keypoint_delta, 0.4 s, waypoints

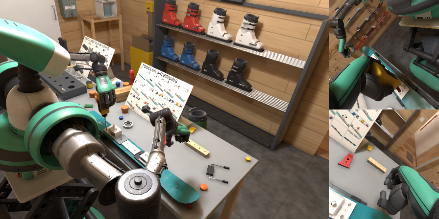R 74 640 714, 0 100 1, 70 -1 71, 7, tips 17 31 106, 18 63 107, 7 44 74, -10 40 66, -21 39 60. L -265 603 933, 1 100 -3, -42 3 91, 35, tips 20 -21 124, 21 -73 125, 4 -70 125, -12 -62 121, -28 -68 109. Base. Camera 817, 3 55 83, 100 -5 0

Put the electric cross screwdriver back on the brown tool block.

R501501500503499503496499497t500500501i500500500m500500500r500500500l500500500 L500498499499500483503501520t488464486i500523493m501510496r500501499l500500500 B500500500
